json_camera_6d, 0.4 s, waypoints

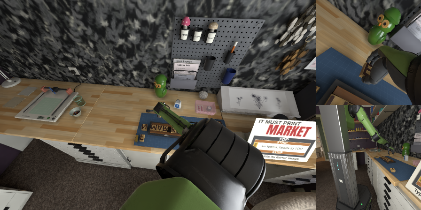R 9 68 950, 0 64 76, 10 -76 64, 45, tips 15 17 124, 24 77 125, 6 77 125, -10 42 56. Base. Head -48 50. Camera 1588, 0 -64 -77
{"arm": {"position": [0.009, 0.068, 0.950], "rotation": [-0.995, -0.075, 0.068, 0.101, -0.761, 0.641], "gripper": 0.045, "thumb": [0.015, 0.017, 0.124], "index": [0.024, 0.077, 0.125], "middle": [0.006, 0.077, 0.125], "ring": [-0.010, 0.042, 0.056]}, "base": [0.000, 0.000, 0.000], "head": [-0.837, 0.871]}

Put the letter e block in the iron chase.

{"arm": {"position": [0.007, 0.067, 0.949], "rotation": [-0.995, -0.074, 0.068, 0.100, -0.760, 0.642], "gripper": 0.030, "thumb": [0.016, 0.032, 0.121], "index": [0.023, 0.068, 0.124], "middle": [0.006, 0.069, 0.123], "ring": [-0.010, 0.042, 0.056]}, "base": [0.000, 0.000, -0.019], "head": [-0.837, 0.872]}
